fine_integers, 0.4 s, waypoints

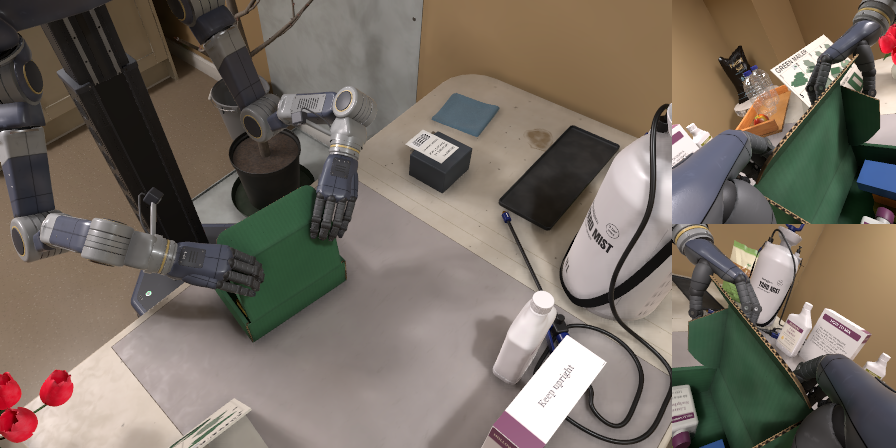R 574 -90 942, 10 39 -92, 77 55 32, 60, tips 13 9 124, 21 84 126, 4 84 126, -13 84 121, -27 86 109. L 589 95 945, 2 -40 -92, -65 69 -32, 60, tips 14 -9 124, 21 -84 125, 4 -84 125, -13 -84 122, -28 -86 109. Base. Camera 1121 -294 1719, -50 41 -76, 68 73 -6
57374,-9019,94193,-13102,-26955,-6141,5986,1347,911,12449,2110,8365,12572,394,8428,12552,-1284,8405,12137,-2748,8635,10944,58866,9519,94495,10399,-27691,5935,6030,1391,-885,12400,2100,-8430,12534,410,-8399,12505,-1267,-8449,12174,-2776,-8612,10937,0,0,0

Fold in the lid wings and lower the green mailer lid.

56517,-8714,93989,-12779,-27140,-6860,5886,1602,989,12455,2107,8382,12572,398,8433,12548,-1281,8421,12138,-2705,8551,10913,58081,9467,94180,10036,-27860,6530,5830,1591,-1018,12501,2094,-8307,12534,408,-8406,12502,-1269,-8140,12173,-2775,-8363,10937,-3,4,-2
